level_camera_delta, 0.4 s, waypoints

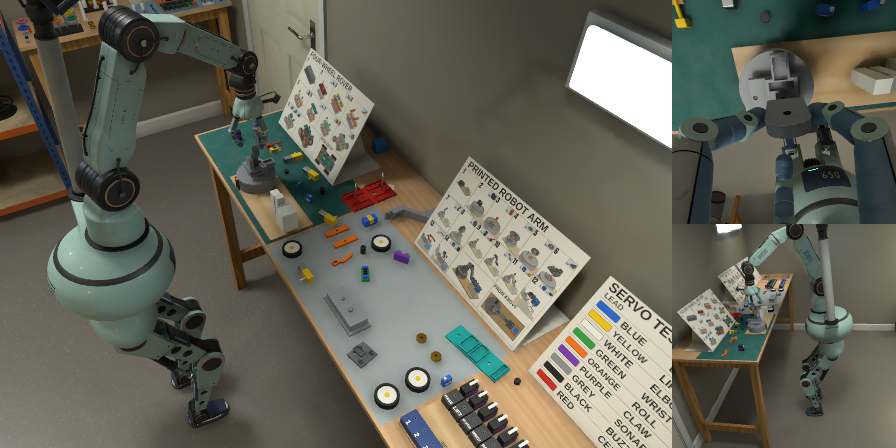R -260 979 1374, 4 100 -5, -11 -5 -99, 48, tips 0 -24 146, 26 15 148, -36 21 147. Base. Camera 2008, -1 70 71, 100 1 0

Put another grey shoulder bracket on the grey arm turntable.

R501533501500499499485t500507498i493492497m500500500
